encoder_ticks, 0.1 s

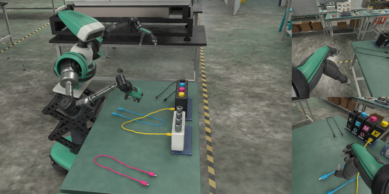R joints 38 63 -1 103 99 -90 3, 481 -307 909, -32 37 -87, 87 47 -11, 18, tips 17 24 106, 17 70 108, 7 43 74, -10 40 66, -22 39 60. L joints 101 94 -59 120 100 -65 52, 493 300 1046, 12 -53 -84, -98 -21 -1, 96, tips 15 12 123, 21 -106 124, 4 -106 125, -13 -107 122, -28 -104 102. Torso joints 146. Base. Camera 807 -1812 1754, -14 87 -48, 99 15 -3
2479,2768,2038,3215,3177,1027,2086,18,17,24,106,17,70,108,7,43,74,-10,40,66,-22,39,60,3198,3118,1372,3415,3185,1311,2644,96,15,12,123,21,-106,124,4,-106,125,-13,-107,122,-28,-104,102,146,0,0,2048

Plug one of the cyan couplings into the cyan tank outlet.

2481,2751,2031,3197,3216,984,1987,18,17,24,106,16,71,107,7,43,74,-10,41,66,-21,39,60,3198,3118,1372,3415,3184,1312,2644,96,15,12,123,21,-106,124,4,-106,125,-13,-107,122,-28,-104,102,146,0,0,2048
